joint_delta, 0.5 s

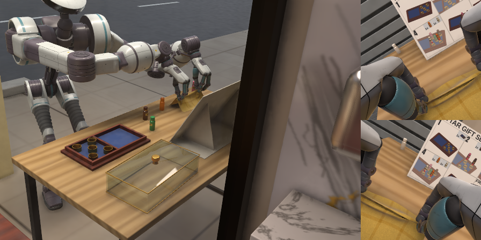R joints 125 -13 -89 89 52 -86 90, 604 436 71, -2 8 -100, 97 25 0, 0, tips 18 52 151, 25 67 154, 6 65 153. L joints 25 56 39 121 59 -90 21, 563 593 72, 2 -7 -100, -97 -25 0, 0, tips 22 -48 153, 31 -64 155, 6 -60 152. Torso joints 281. Camera 2057 -652 803, -72 54 -43, 57 82 7

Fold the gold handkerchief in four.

R516499523468518502463500t507528487i504478490m501492496 L539544469473521500518501t504464483i497527487m501506496
